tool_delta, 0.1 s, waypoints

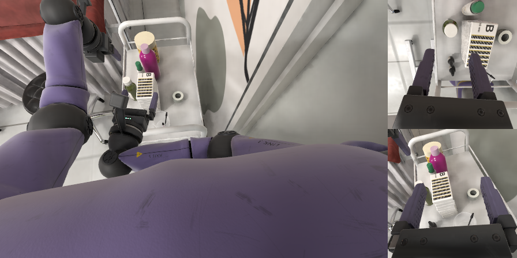R -137 372 232, 9 18 98, 100 0 -10, 68. L -251 391 380, -1 94 34, 100 0 2, 43. Camera 1364, 0 93 36, 100 0 0

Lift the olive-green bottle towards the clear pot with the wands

R469499506500500500500 L489500529500499499500
